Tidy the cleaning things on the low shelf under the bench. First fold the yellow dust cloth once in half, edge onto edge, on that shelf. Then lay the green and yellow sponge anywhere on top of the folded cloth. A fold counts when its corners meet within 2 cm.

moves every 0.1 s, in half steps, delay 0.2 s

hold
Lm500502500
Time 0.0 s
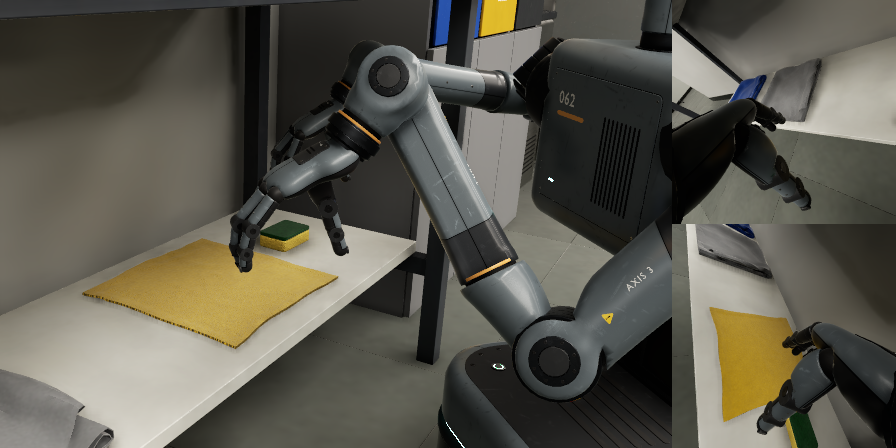C519 R495589572500600499404500471096t517487622i529606624m506607625r482607621e603555606 L492579457501600500596499529096t517513622i529394623m506393625r482393621e568597435

Lm500519499r501511502
Lm500544486r504542495
Li500501500m500554464r505563468
Lm500540458r503550450
Lm500517470r501522458
hold
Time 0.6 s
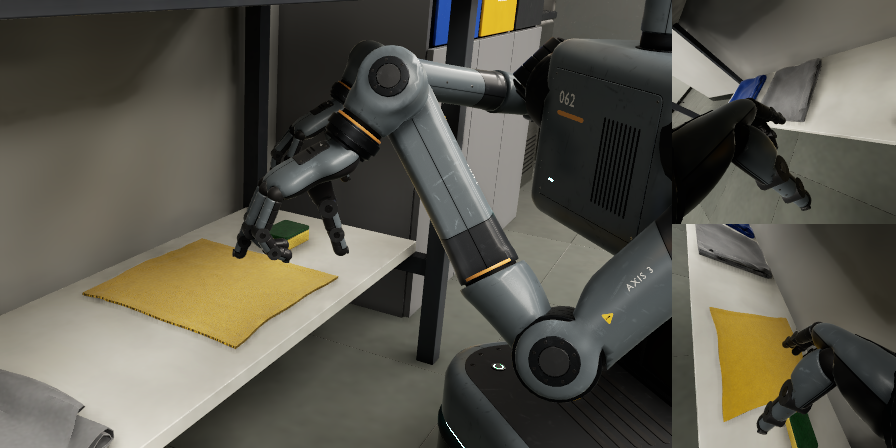C519 R495589572500600499404500471096t517487622i529606624m506607625r482607621e603555606 L492579457501600500596499529073t517513622i529395624m506452591r487457591e568597435

Lm500501494r500501493
Lm500500496r500500495
Rm500498500 Lm500500497r500499496
Rm500481499r501490501
Rm500456486r504458495
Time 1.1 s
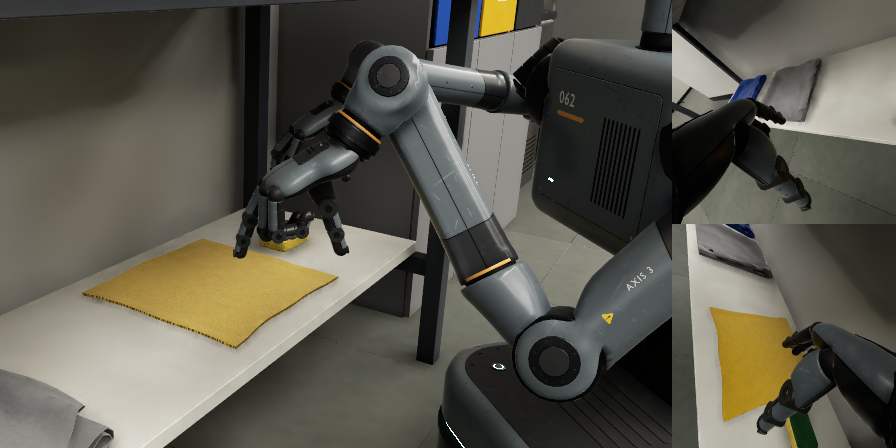C519 R495589572500600499404500471096t517487622i529606624m506607625r482607621e603555606 L492579457501600500596499529071t517513622i529395624m506456576r487460568e568597435

Ri500499500m500446464r505437468
Rm500460458r503450449
Rm500483470r501479455
hold
Rm500499494r500500492
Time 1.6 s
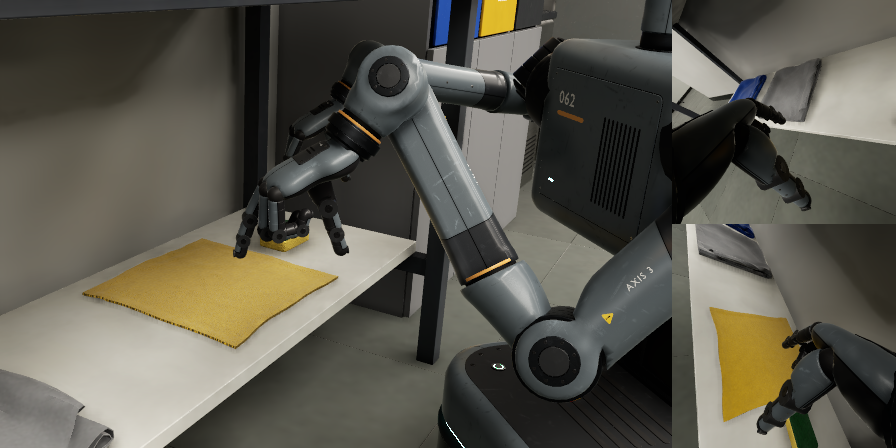C519 R495589572500600500404500471071t517487622i529605624m506545582r487540574e603555606 L492579457501600500596499529071t517513622i529395624m506456575r487460567e568597435

Rm500500496
R500504500m500500497r500500499 L500504500
R500516500e500516500 L500516500e500516500
R500530500e500532500 L500530500e498532501
R500544500e500544500 L500544500e500544500
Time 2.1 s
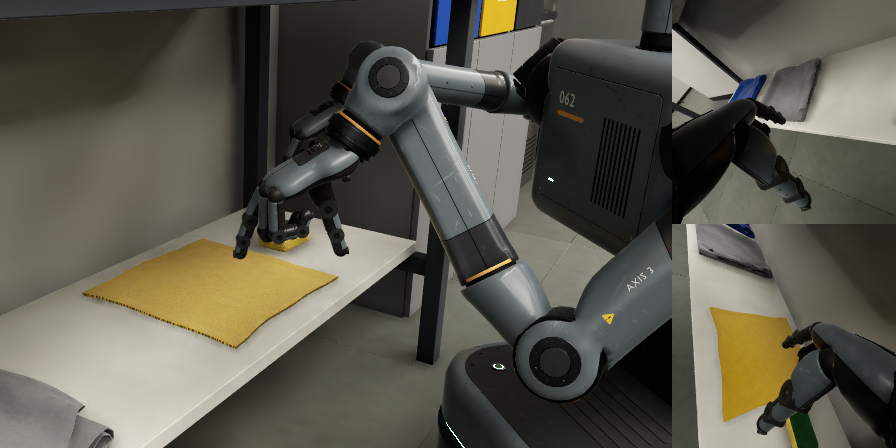C519 R495591572500600499404499471071t517487622i529605624m506544575r487540567e603556606 L492580457501600500596500529071t517513622i529395624m506456575r487460567e568598435

R500552500e502546499 L500552500e506548498
R500550500e502544499 L500552500e506546498
R500544500e500542500 L500544500e502542499
R500540500e500540500 L500538500e498540501
R500542500e500540500 L500540500e500542500
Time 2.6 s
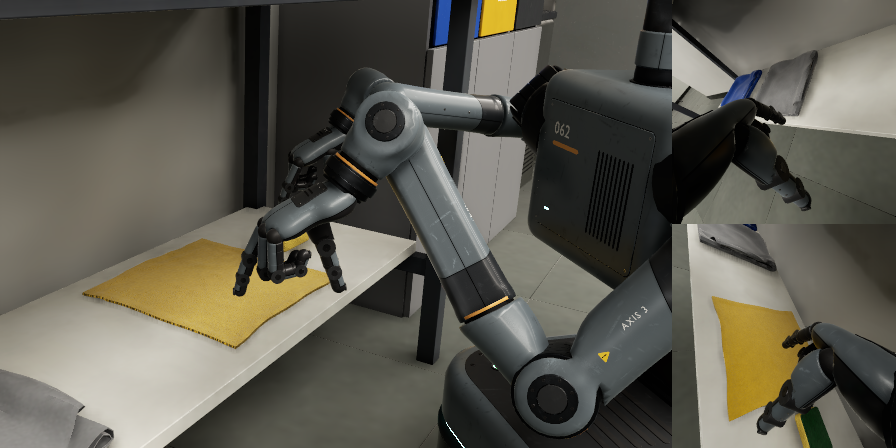C519 R495602572500600500404499471071t517487622i529605624m506544575r487540567e603566606 L492592457501600500596499529071t517513622i529395624m506456575r487460567e569608435

R500540500e500542500 L500542500e500542500
R502542499e500542500 L502542499e500542500
R502540499e500542500 L500540500e498542501
R500534500e498542501 L500534500e496540501
R500524500e498536501 L500524500e491532502
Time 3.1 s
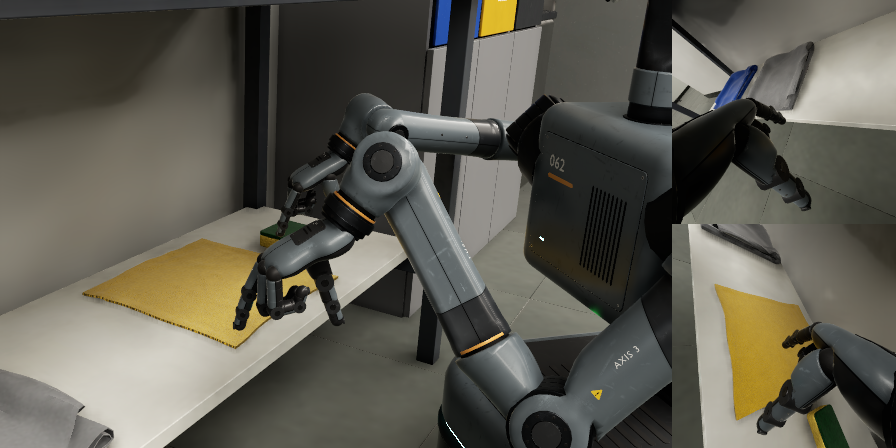C519 R495615572500600499404500471071t517487622i529605624m506544575r487540567e603579606 L492604457501600500596499529071t517513622i529395624m506456575r487460567e569621435

hold
hold
hold
hold
hold
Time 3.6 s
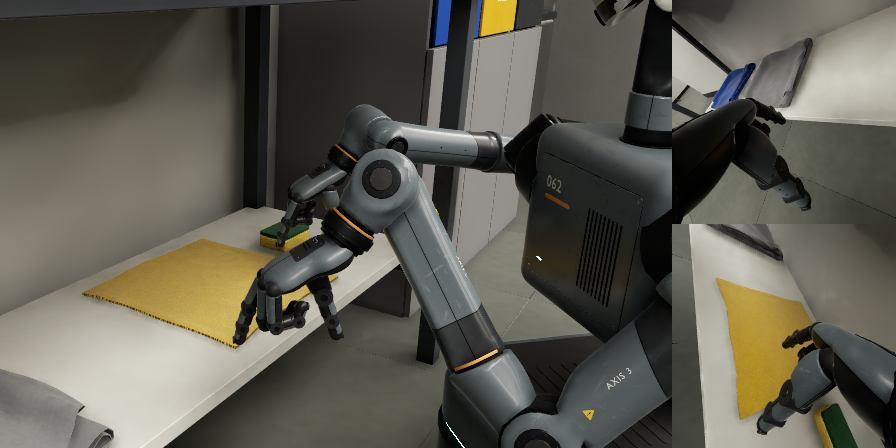C519 R495618572500600500404499471071t517487622i529605624m506544575r487540567e603584606 L492607457501600500596500529071t517513622i529395624m506456575r487460567e567625435

Re497512497
Re494548487
Re486586473
Re477602462
Re470602454
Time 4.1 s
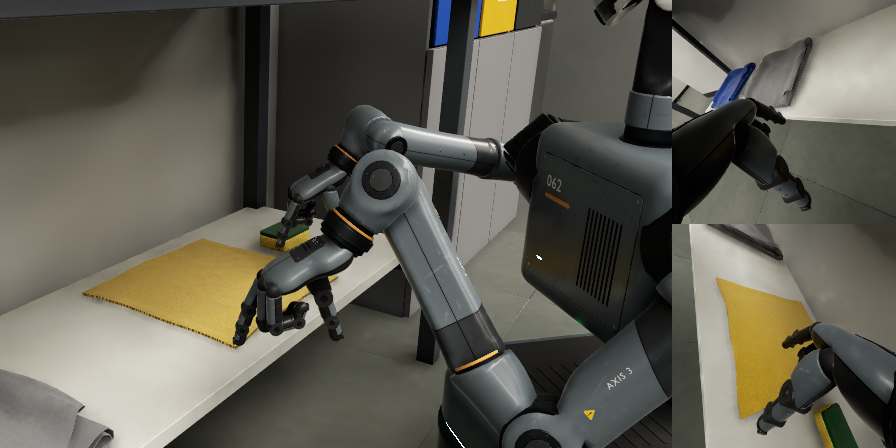C519 R495618572499600500404499471071t517487622i529605624m506544575r487540567e602593604 L492607457501600500596499529071t517513622i529395624m506456575r487460567e568625435

R502502499e466596445
Re459592438
R499502498e453584433
Re448576427
Re444568422
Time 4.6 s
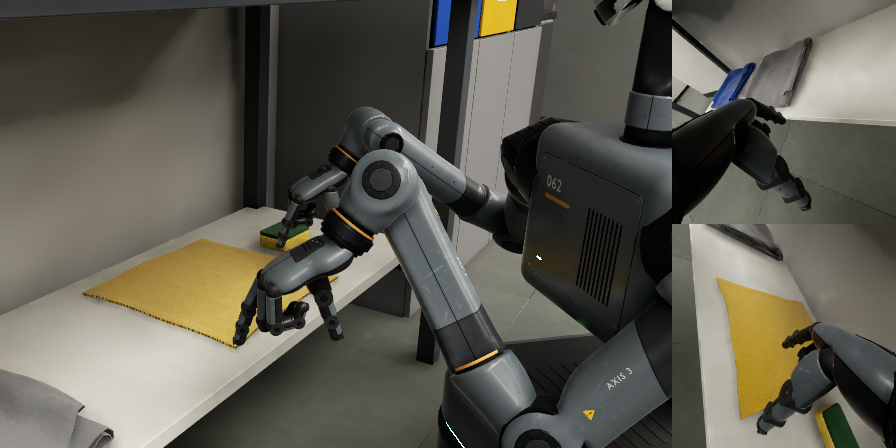C519 R495618572499600500404499472071t517487622i529605624m506544575r487540567e592619588 L492607457501600500596499529071t517513622i529395624m506456575r487460567e568625435

R502500499499498498500e441560419
Re437550417
R500500497e438538419
Re458522446
hold
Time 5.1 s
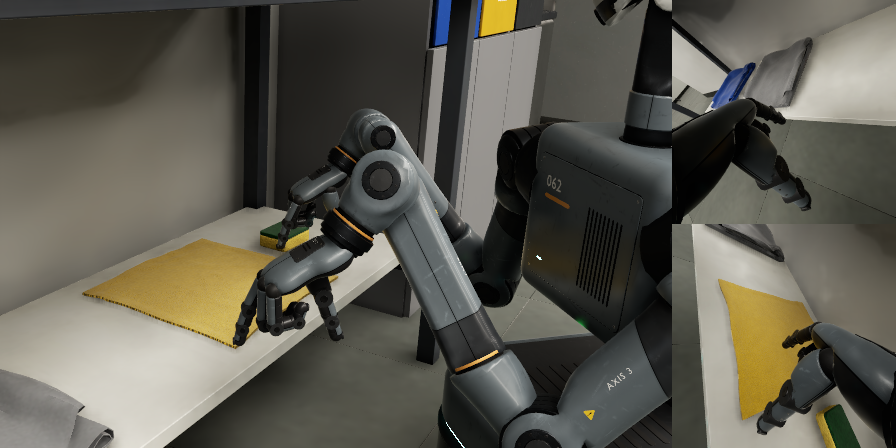C519 R495618572499600499404499471071t517487622i529605624m506544575r487540567e576634566 L492607457501600500596499529071t517513622i529395624m506456575r487460567e568625435

hold
hold
R475502492504508499500t500504501i499491501e500492518 L490502513504506499500t500496501i499509501e494496492
R450502484507516499500t500509502i499486502e491484533 L479506531509510498500t500491502i499514502e487490485
R426504473510524500500t500510501i499485501e469482528 L470510548514516499500t500490501i499515501e481486480
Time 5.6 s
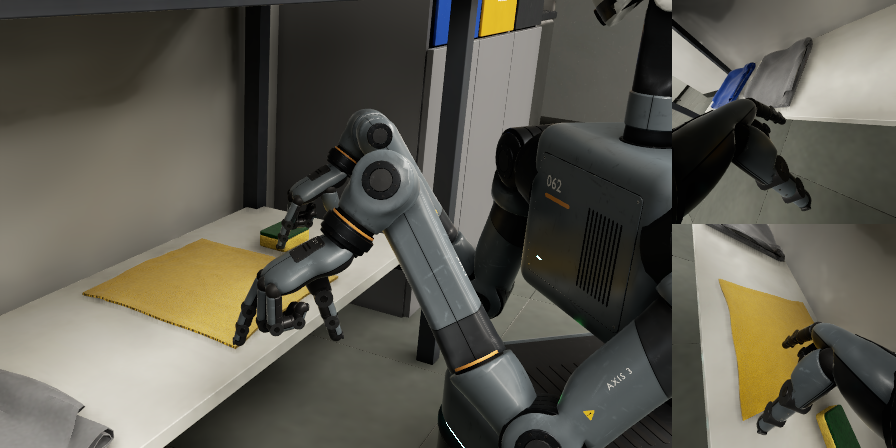C519 R493618571500600500404500473068t517488622i529602624m506544575r487540567e574634565 L492607458501600501596499527069t517512622i529398624m506456575r487460567e567625435

R410504466511530501500t500512500i499487500e443484513 L463512559517520499500t500488500i499513500e477482478
R401506462513532500500t500512500i499489500e426484501 L458514563519522498500t500488500i499511500e474480478
R399504462513534500500t500512500i499489500 L458514563520522496500t500488500i499511500e473476476
R399504462514534501500t500513500i499488500 L460512564520522496500t500487500i499511500e471472474
R399504462514534501500t500512500i500495500 L457512564522522498500t500488500i500505500e471470474
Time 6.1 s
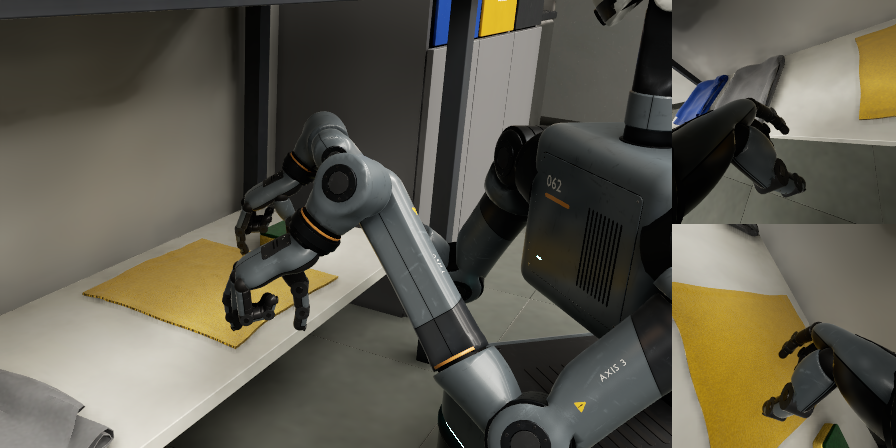C519 R472619564502600509400502496042t517505623i527582625m506544575r487540567e563631569 L483610472504599513599494512042t517495623i527418625m506456575r487460567e562621430

R399506462514532501500t500510500i500495500 L458514565522522498500t500501500e471468477
R399504462514532501500t500498500i500496499e414468452 L458514563522522498500t500495499i499509498m500500498r500500499e471464480
R399504462513532503500t501507499i499485497m500500498r500500498e415464440 L460512559520522499500t500501500i500502500m500501500r500500499e471462480
R403506461513534503500t500502500i500499500m500499500r500500499 L463514553520522499500t500496500r500500501e472462482
R415506466514534501500t499501500r500500501 L468514547520520499500t500496500i500502500r500500501e479468487
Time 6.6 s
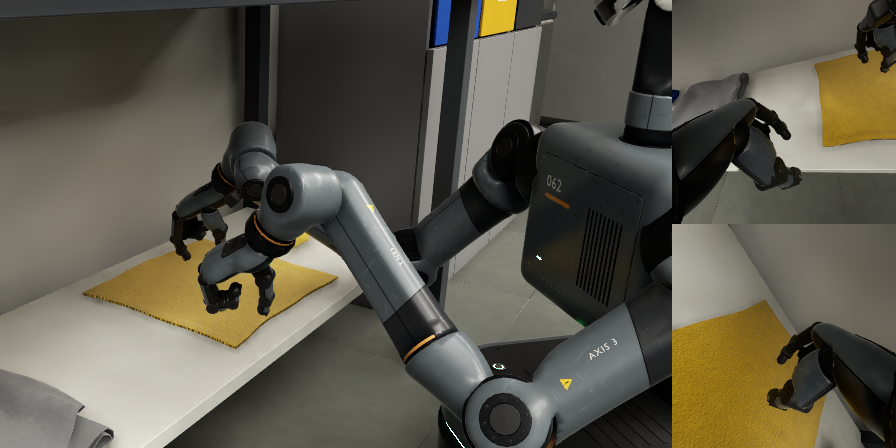C519 R443620554507598521405501530022t517517623i525568624m506544575r487540566e535621559 L471614491513595530599490488024t517484623i526430624m506456574r487460566e552610424

R426506470513532500500t499501500m500500501r500500501 L472516541519520498500t501486498i499513497m500500497r500500498e481470492
R423510470511528501500i500503500 L470526548516516497500t500499500i500499500m500499500r500500499e478466502
R417518468508522501500 L466536554513512500500t500502501i501494501e475462510
R423518470507518502500 L470538548511510501500r500500501e479466515
R437518474507516502500 L475534536510508500500e484474516
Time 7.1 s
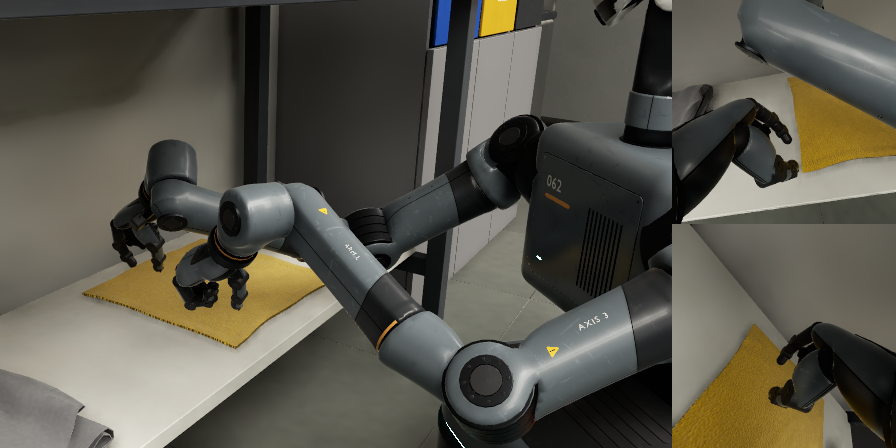C519 R421623546515595528416497555020t517521623i526571625m506544575r487540567e517605544 L464621505521589540595491471019t517479623i526430625m506456575r487460566e546600423

R452516480504512502500 L483526524507506499500i500499500e490486516
R467512485503508503500 L490520516506504501500e497498515
R482506491501504502500 L495510509e499500508
L497504503
hold
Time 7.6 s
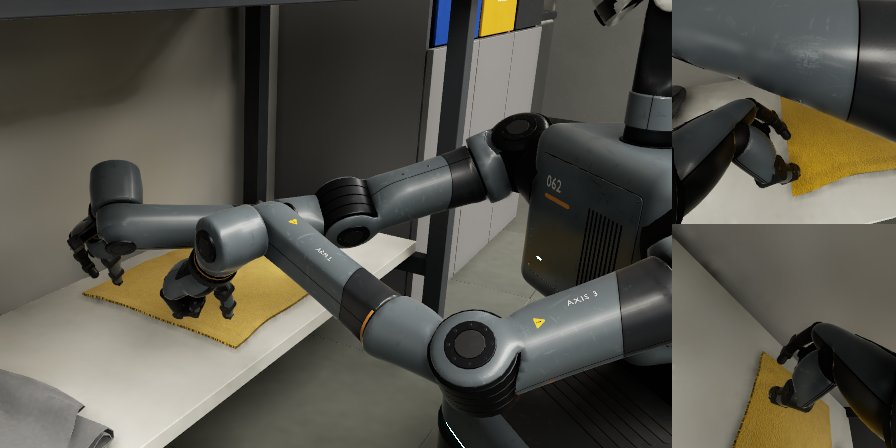C519 R410626542517594531423493563020t517521623i526572625m506544575r487540567e509590530 L460627511524586544593492465023t517481624i526427625m506456575r487460566e543596427

hold
R500502500498500501500 L503502500500502500500
R500510503488498507500 L511520501500508500500
R502518506477494513500 L520540502498514501500
R502524509473492514500 L518542503498512501500
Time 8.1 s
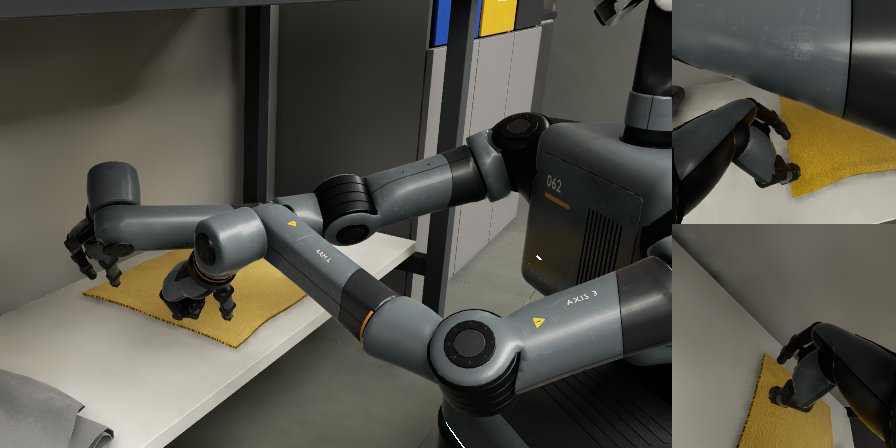C519 R410626542516594529422494563020t517521623i526572625m506544575r487540567e509590530 L460628511524587544593492464023t517481624i526427625m506456575r487460566e543596427

R501524507471492516500 L513532503500508500500
R501524507471494516500 L508520501
R502522509473494514500 L503512500500502500500
R501516507484496508500 L500508500
R500512503 L500508500
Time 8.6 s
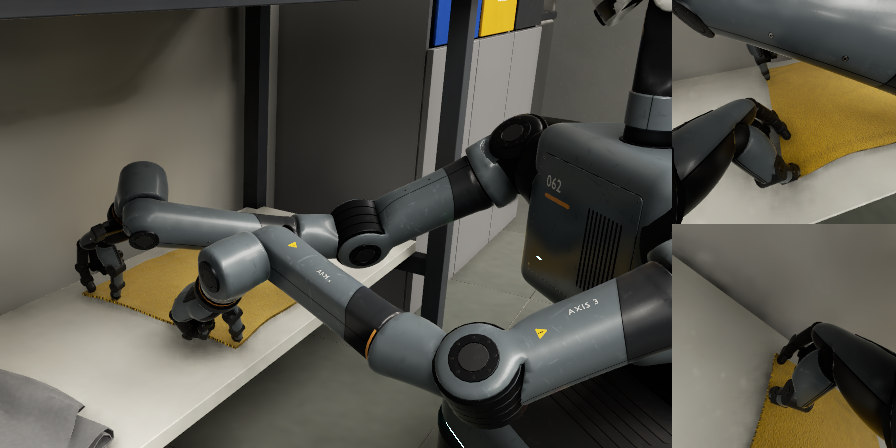C519 R410633543500600503419498558020t517521623i526571624m506544575r487540567e517606542 L464636511527587542590492457023t517481624i526427625m506456575r487460566e545600427

Ri500501501 L500510500t499500499
L500512500
hold
Lt498499500i500499500
Rt501501501
Ri500503501
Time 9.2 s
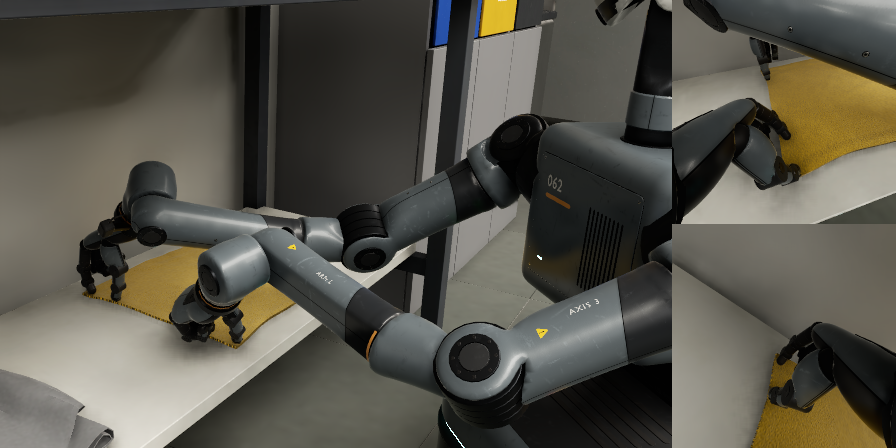C519 R409633544498600500418498557020t517521624i526571625m506544575r487540567e518607543 L464637511527587542590493456023t518481623i526427625m506456575r487460566e545600427

Lt499497500i500502500
Ri500503500 Lt499494499i499506499m500500497r500500498
R502512499t501505500i500497500 L500510500t499492499i499508499r500500497
R506512498t500507500i499494500 L497510503499500498500t500488498i499511498m500500497r500500497
R507512496 L493510504t499489498i499511497m500500497r500500497
R507512496t500508499i499493499 L493510504499502498500t499490498i499510497m500500497r500500497
R507512496t500508499i499493499 L493508504t499493499i499508498m500500497r500500497
R509512498 L493508504499500498500m500500497r500500497
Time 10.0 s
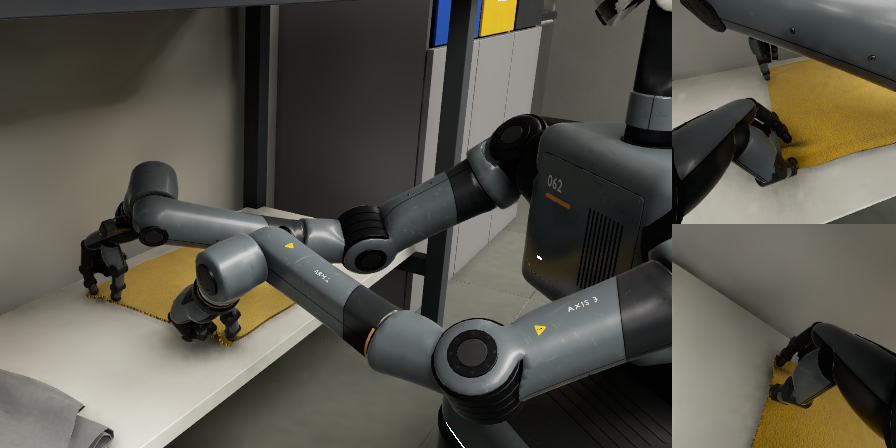C519 R410633543498600500418498557013t517525624i525566625m506544575r487540567e518608543 L463637512528587541590492456007t519470621i525437623m506456571r487460562e545599429

R507510499t500506499i499496500 L495508504t499496500i500504500m500500497
R506512498t500505500i499496501 L494510502t499496500i500504500m500500497r500499498
R506512498t500504500i500496500 L494510502t499495499i500504499m500500497r500499498
R507512496t500505500i499494500 L494510502t498494499i499505499m500500497
R507512496t500505500i499493500 L494510502m500499498r500499499
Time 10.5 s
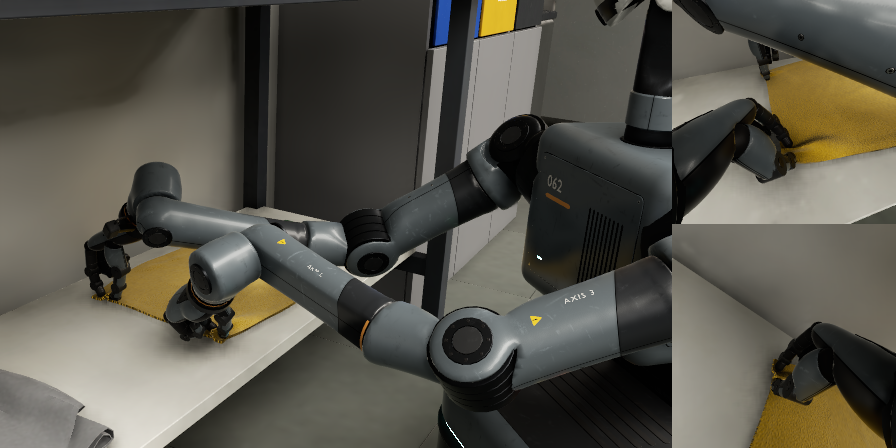C519 R412633542498600500418498557002t517533624i525558625m506544575r487540567e520609543 L461637513529587541589491456000t520465621i524444622m506456566r487459558e544597432

R506512498t500505500 L495510504
R506514498t500506500i499492498 L495510504t498493498i499506498r500499499
Rt500507499i499496499
Rt500508499
Rt501508498i499490497m500500499
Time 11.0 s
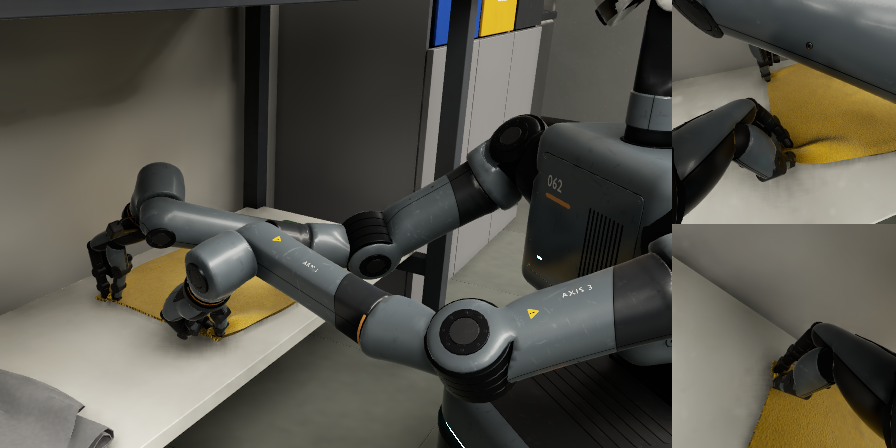C519 R413633542497600501418498557000t516537625i524554626m506544575r487540567e520610544 L460637514529587541589491456000t519464622i524445622m506455563r486458557e543596433

R503512500t502513496i499485495m500500497r500500497 L500508500
R503500503t502517494i498480492 L501496502t499492498
R506486508m500500497r500500497 L505484506
R509466514t502518494m500500497r500500497 L509466514
R511456520500500500500m500500497r500500497 L511456520i500507498
R506468513m500500497r500500497 L509468514
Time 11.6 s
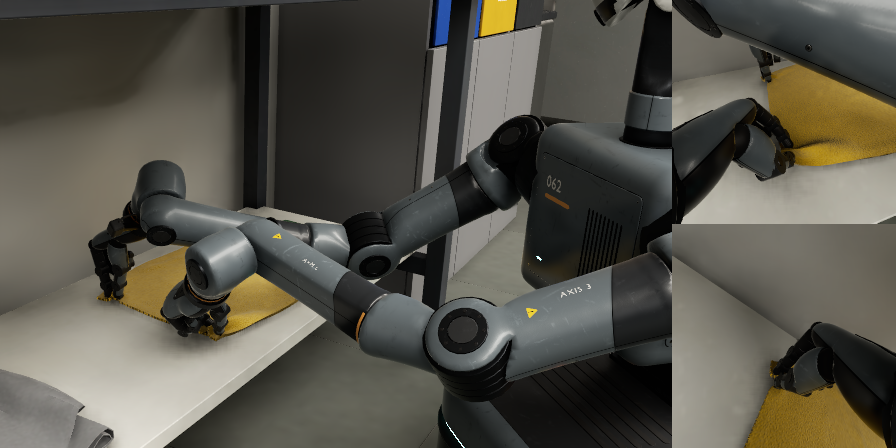C519 R414631543499600500418499558000t515538625i524551625m506544572r487540563e520610545 L461635515529587541589491456000t518463622i524445623m506455563r486458556e543595433

R502490506m500500497r500500497 Lt500493498
Rm500500497 L500500500t500492498
Rm500500497r500501498
Rm500500497r500501498 Li499508497
Lt500492497
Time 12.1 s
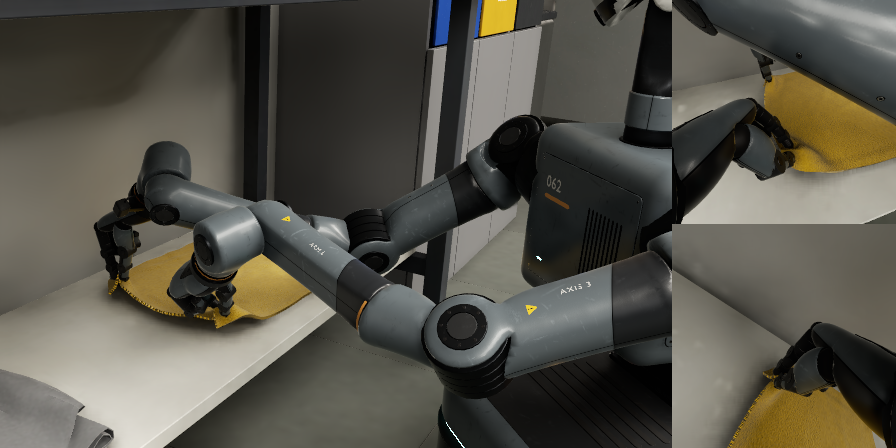C519 R415626545498600500418498558000t515538625i524551625m506544567r487540559e520609546 L462630517529587541589491456000t518463622i524445623m506455563r486458556e542595433

R501496502m500501498r500501499 L501496502t500491497
R507480512498500501500 L507478512503500503500e495492491
R514460527497500503500r500501499 L513460525504500505500e492480484
R522444539494500502500 L521446535504500507500
R527438548493498504500 L524440542504500507500
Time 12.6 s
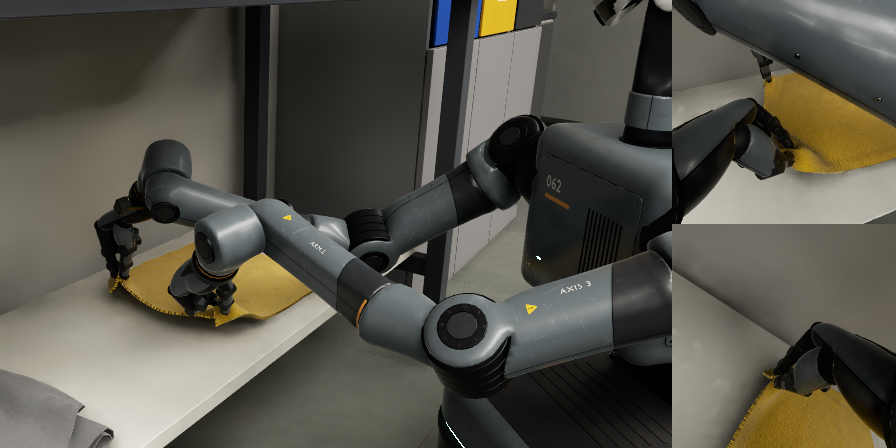C519 R416623547498600500418498558000t515538625i524551625m506545563r487542557e520609547 L463627519527587542589493456000t517462622i524446623m506455563r486458556e542593431

R530440556494498505500 L529440551505500509500
R531446560493500504500 L532444554506500511500
R535452565493500504500 L534452557506500511500e496490508
R537460568493500504500 L535460562506500511500e492478506
R538474572493500504500 L538474565506500511500e492480509
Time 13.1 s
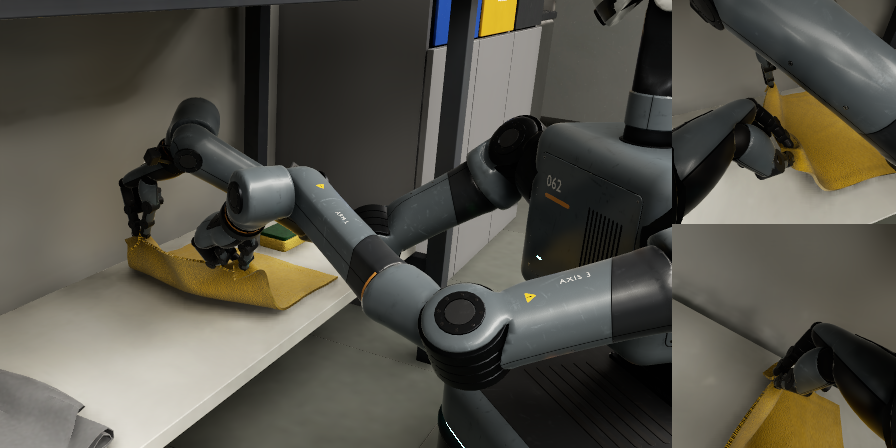C519 R424608561494600493418499557000t515538625i524551625m506545563r486543556e523610556 L470612532520587545590502456000t517462622i524445623m506455563r486458556e541590432

R540492574493500504500 L539492566506500511500e495484512
R538516572491500505500 L540516568506502511500e494484515
R537534568491502505500 L538534565506500511500e496486514
R535550562493502504500 L531550557506500511500e498494517
R531558557494500502500 L529558551505500509500e502500522
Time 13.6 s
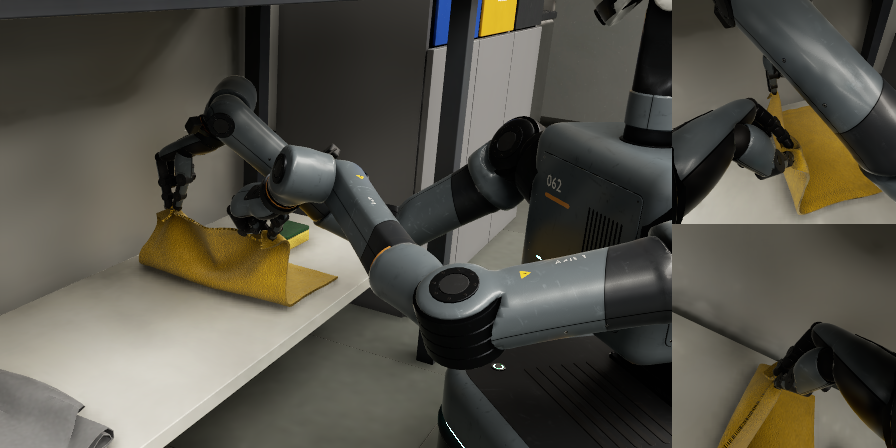C519 R434606580490598486418499557000t515538625i524551625m506545563r486543556e531615564 L480609550512586550589514456000t517462622i524445623m506455563r486458556e539585436

R530560556494500502500 L527562548505500509500e504504527
R529560554494500502500 L527560548505500509500e508510529
R526552544494500502500 L523550541504500507500e508512529
R521542535495500504500 L519540533504500505500e509512526
R513528525 L513530523503500503500e508510519
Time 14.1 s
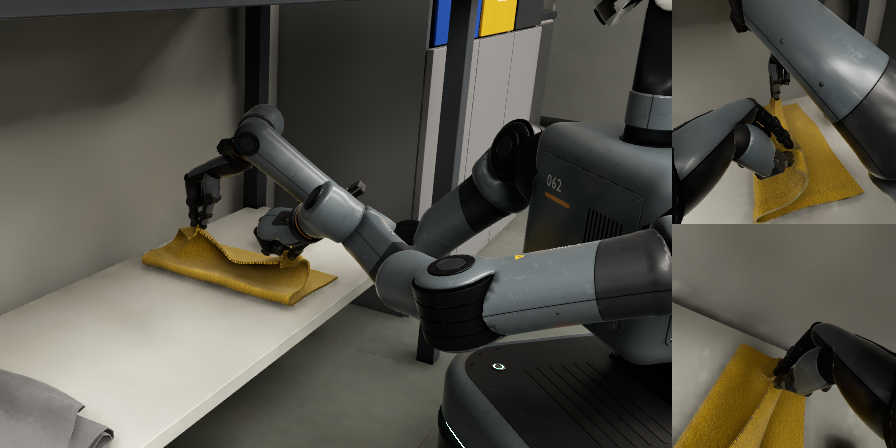C519 R442621594487597480418501557000t515538625i524550625m506545563r486543556e542622567 L487624564504585553587523456000t517462622i524445623m506455563r486458556e540587443

R510520518498502501500 L510522515503500503500e506508513
R506510508 L506510508
R503504503500500500500
hold
hold
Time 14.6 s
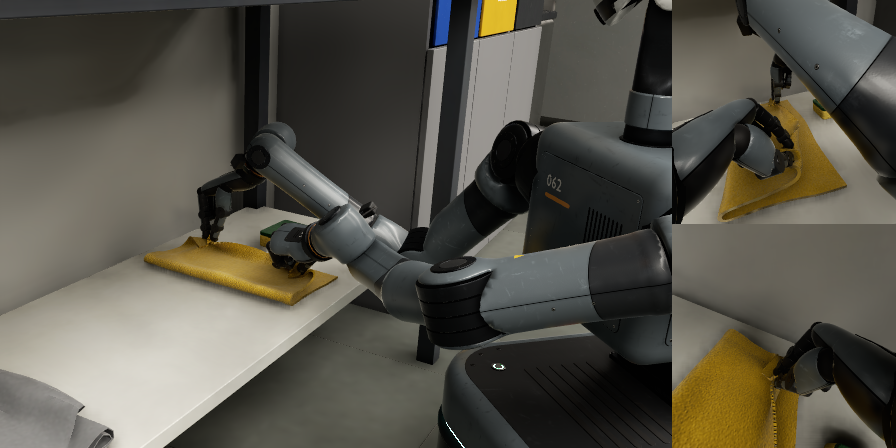C519 R445627599485596478418501558000t515538625i524550625m506545563r486543556e546624567 L490630568502584555586526457000t517462622i524445623m506455563r486458556e542588446

hold
R506498511 L502498506
R511498520 L505500512e499492511
R508500516 Le498490510
hold
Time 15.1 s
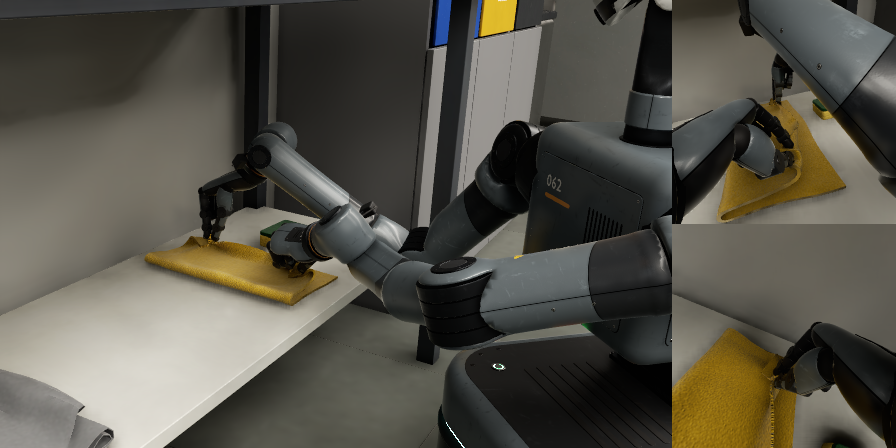C519 R446627601485596478418501557000t515538625i524550625m506545563r486543556e546624568 L491630569502584555586526457000t517462622i524445623m506455563r486458556e542588447

hold
R500500500
hold
Rt503514495i499488495m500500501r500500501 L502498499t501494498i499507497m500500501r500500501
R497498503t502494501i501509502m500499504r500499504 L504498499t500503500i500497500m500501505r500501504
R493498504t502469501i503530503m500498508r500500507 L507498496t500515501i501486501m500501508r500500507e495490494
R488498507t502460499i504540501m500500506r500498509 L512498493t500519502i502481502m500502509r500502509e493486488
R486496509t501467498m500500506 L515496490m500500507e492486484
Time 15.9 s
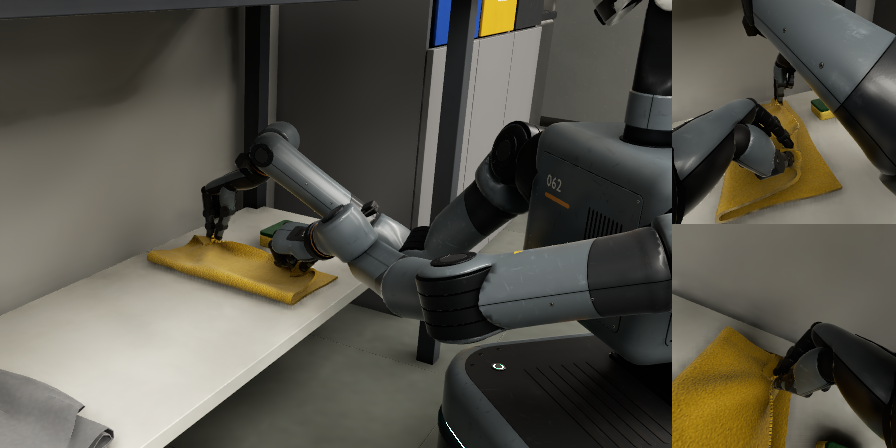C519 R446627603486596478418501557000t515535625i524554626m506544566r487542559e546623569 L491630569502583555586526457000t517464622i524443623m506456566r487458559e541586447

R482490510i502520497m500500505 L518492490e492486484
R484482508i501509498 L516484492i500498500e490476485
R487470506 L512470493e487460487
R502462506 L514452489e483438483
R529464510502500499500 L517430476e482424468
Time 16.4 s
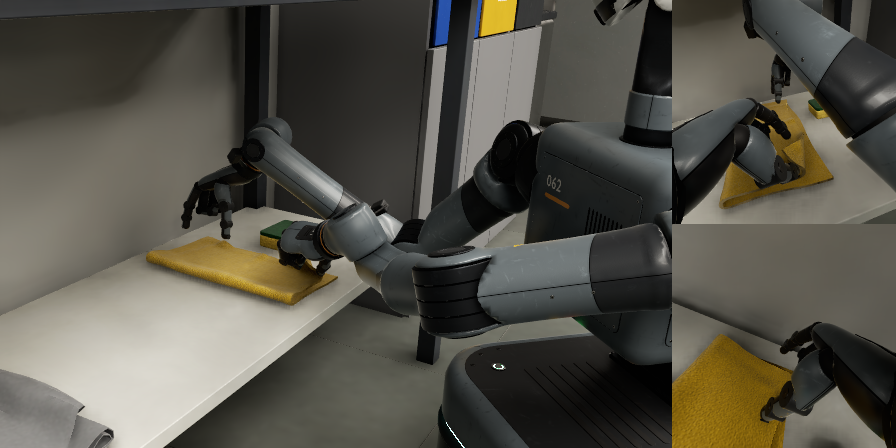C519 R442625605486596478418501557056t517497624i528595625m506543575r487540566e543620570 L495628567502583555586527457024t517481624i526426625m506456575r487460567e539583443

R551472515505500496500 L522422464496498501500
R557478516505502496500 L523436455490494498500
R560482516507502496500 L522454454485490497500
R560490516509502495500 L517468455476486496500
R560496516508502494500 L519476454471482496500e506418498
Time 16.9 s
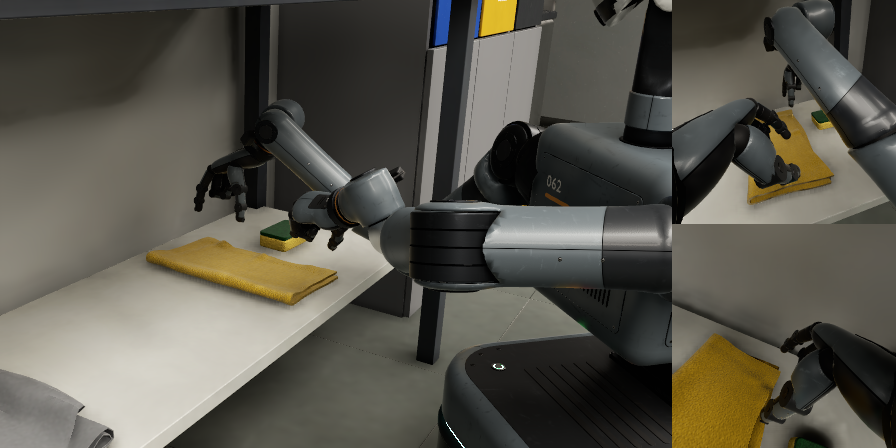C519 R452616608487597481419501558057t517496624i528596625m506543575r487540567e547621573 L500611558500586552588524459024t517482624i526426625m506456575r487460567e535562433

R560502516509502492500 L520480445469480494500e509422495
R560506516511502491500 L522482438469480494500e512430493
R560510516511502491500 L521482434469482494500e512442490
R560514516511502491500 L521484434469482494500e510460487
R558518514512502493500 L521484434469480494500
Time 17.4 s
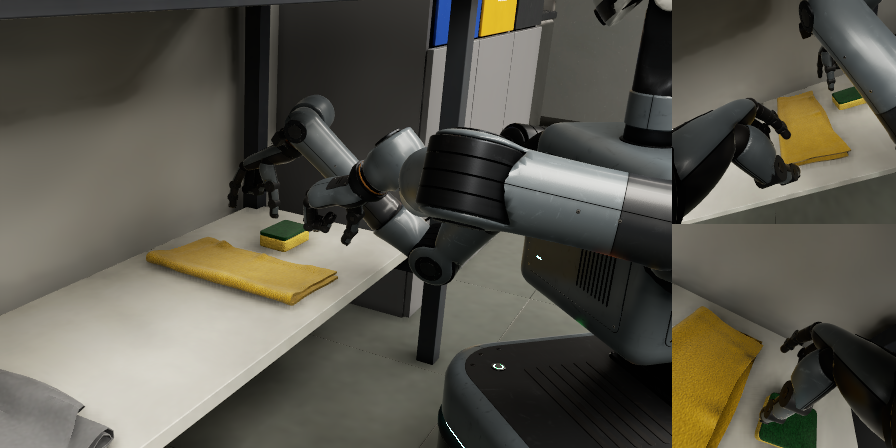C519 R468617612493599490420500560057t517496624i528596625m506543575r487540567e557625575 L505605543497596529595512470024t517482624i526426625m506456575r487460567e538543431

R551522512511502494500 L520486437469482494500
R539522510506502495500 L517486448475486495500
R526520507505502496500 L512490461482488497500
R515520503 L508492472486492499500
R507516502502500499500 L506496482490496498500
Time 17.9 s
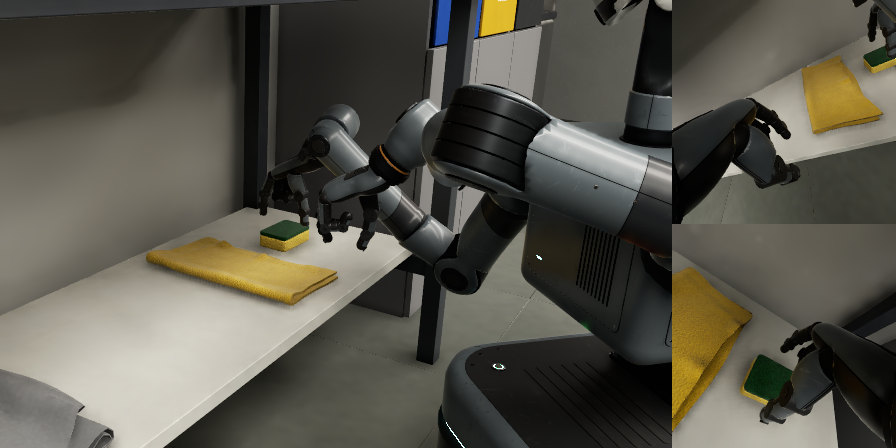C519 R482622616498600499421499561057t517496624i528596625m506543575r487540567e568629574 L509601526499600505599502484024t517482624i526426625m506456575r487460567e540535429

L502498490
L500500497499498498500
hold
hold
R490520513500500497500
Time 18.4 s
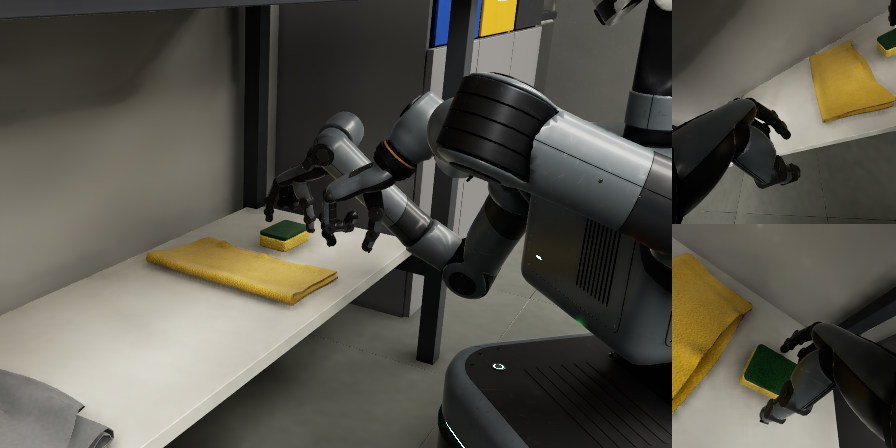C519 R483624616498600500421499561057t517496624i528596625m506543575r487540567e570630574 L510600523500600500599500487024t517482624i526426625m506456575r487460567e541534429

R482538522
R487546519
R495538507
R500524500
hold
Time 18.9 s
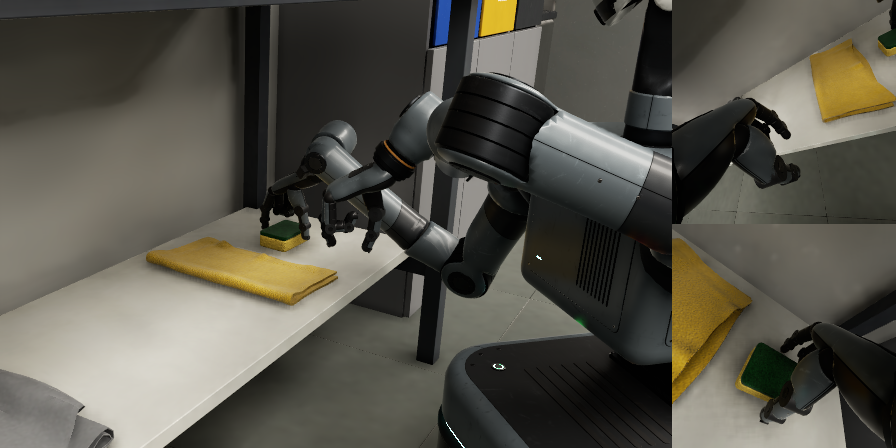C519 R481632620500600500421500561057t517496624i528596625m506543575r487540567e570630573 L510601523500600500599500487024t517482624i526426625m506456575r487460567e541534429

hold
hold
Rt500502500i500497500
R500500500500498500500t500508500i499491500
Rt500511500i499488500
Rt500510500i499488500
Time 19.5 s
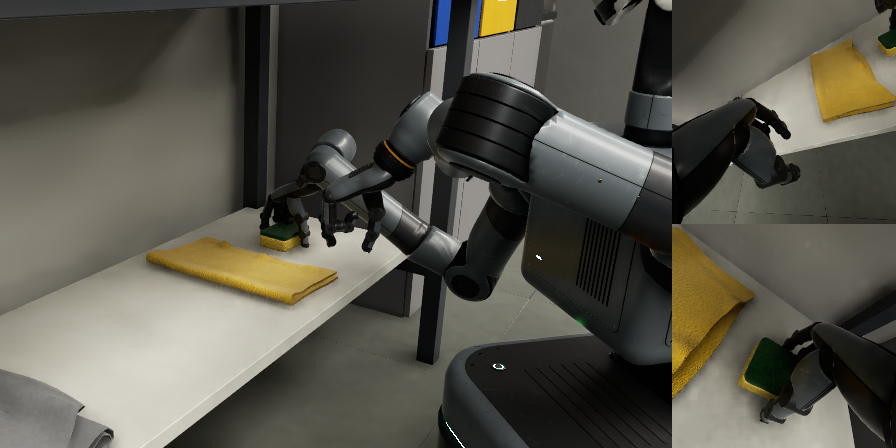C519 R481634620500600500421500561054t517498624i528594625m506543575r487540567e571630573 L510601523500600500599500487024t517482624i526426625m506456575r487460567e541534429

Rt500510500i499488500
Rt500510500i499490500
Rt500509500i500495500
R502500499t500508500i499495500
Rt501499500i500496500
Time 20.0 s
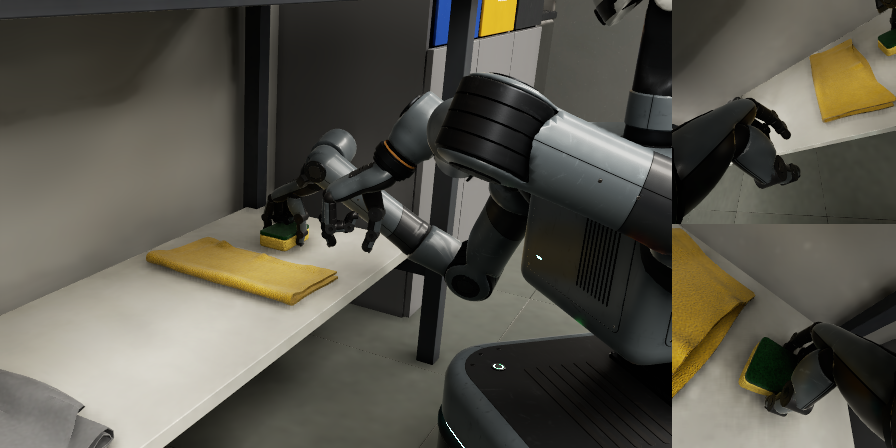C519 R481634620500600501421499561033t517512624i527579625m506543575r487540567e571630573 L510601523500600500599500487024t517482624i526426625m506456575r487460567e541534429

Rt500503500i499491499m500500498r500500498
Rt501508499i499487498m500500497r500500497
Rt501510499i499488498m500500497r500500497
Rt501511499i499489498m500500497r500500497
Rt501511499i499490498m500500497r500500497
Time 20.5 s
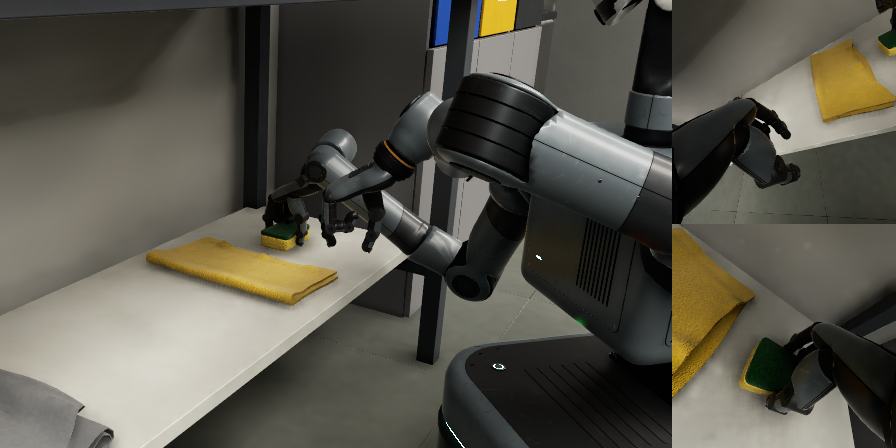C519 R481634620500600500421500561028t517514624i526573625m506544572r487540564e571630573 L510601523500600500599500487024t517482624i526426625m506456575r487460567e541534429

Ri499490498m500500497r500500497
Rt501509499m500500497r500500497
R500496500i500493499m500500497
R500476500t501505500i500495500m500500497r500501498
R497454497t501503500i500497500
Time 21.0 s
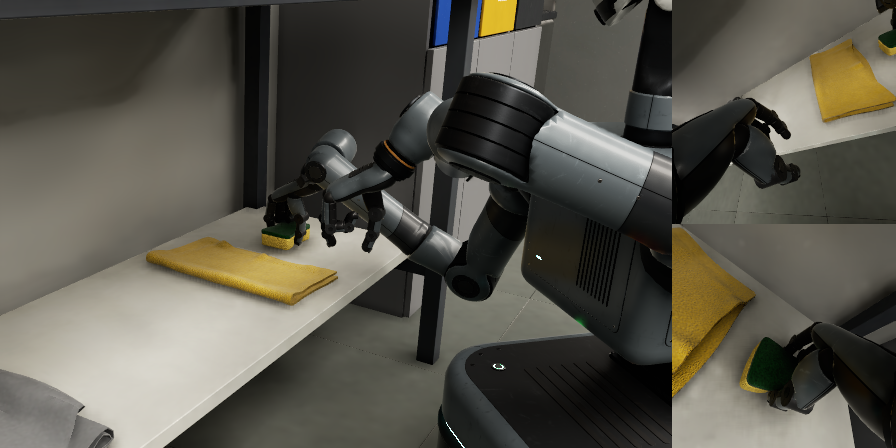C519 R481634620500600500421500561022t517517623i526569624m506544568r487540559e571630573 L510601523500600500599500487024t517482624i526426625m506456575r487460567e541534429

R488436479r500501500
R480434457501502502500t500503500i500496500m500500502r500500502
R471452433i500497500m500500503r500500503
R466478417500500500500t500503500m500500504r500500503e473500489
R462494410m500500503r500500503
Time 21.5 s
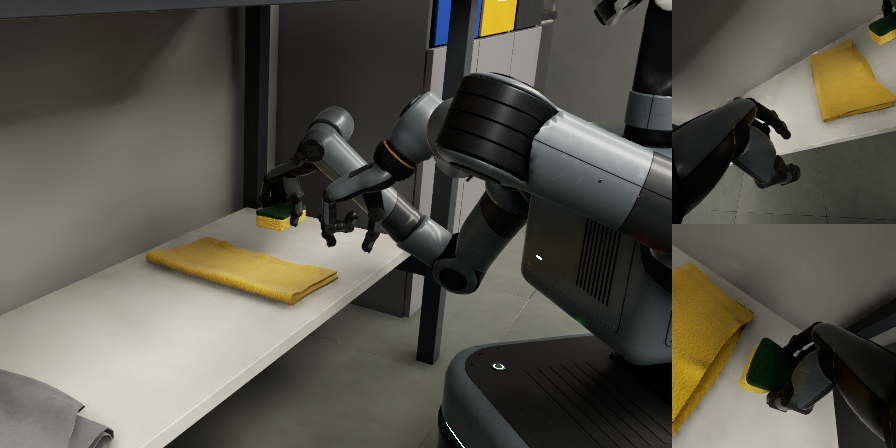C519 R477620611499600501421498561027t516515624i526572626m506544568r487541560e563628574 L510601523500600500599500487024t517482624i526426625m506456575r487460567e541534429

R461498408i500496499m500500503r500499503
R461500408
R462502410m500500502r500500502
R463514414t501504500
R468530423r500500501
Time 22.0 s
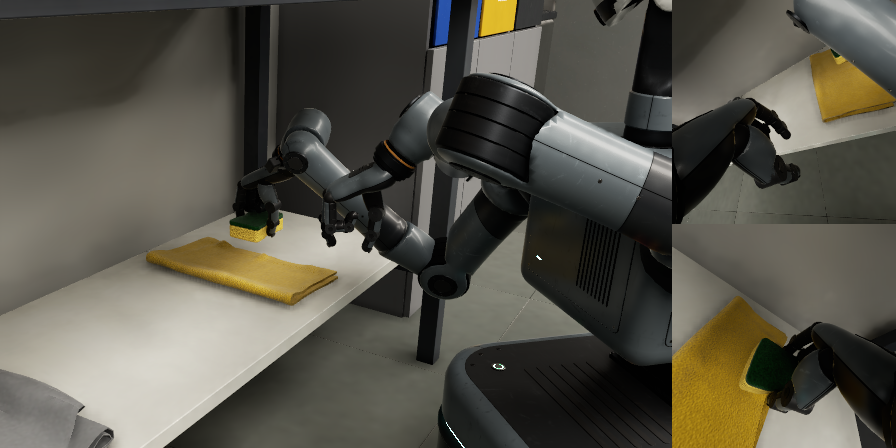C519 R467619587499600501421499561028t516514624i526573625m506544572r487540564e556629568 L510601523500600500599500488024t517482624i526426625m506456575r487460567e541534429

R480544447m500500501
R490546472
R497538490
R499526498t501505499m500500499
R501514502i500495499r500500499
